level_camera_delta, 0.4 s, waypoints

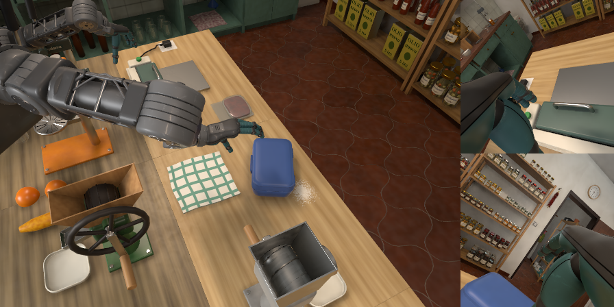R 40 759 676, 61 78 15, 76 -62 17, 96, tips 15 -11 123, 21 105 124, 4 106 126, -13 106 122. L -401 714 1078, 0 100 0, -42 0 -91, 96, tips 15 12 123, 21 -106 124, 4 -106 125, -13 -107 122. Base. Camera 1790, 0 77 63, 100 0 0

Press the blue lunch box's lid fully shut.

R499495500500500500500t500499500i500501500m500501500r500500500 L500500500 B500500500
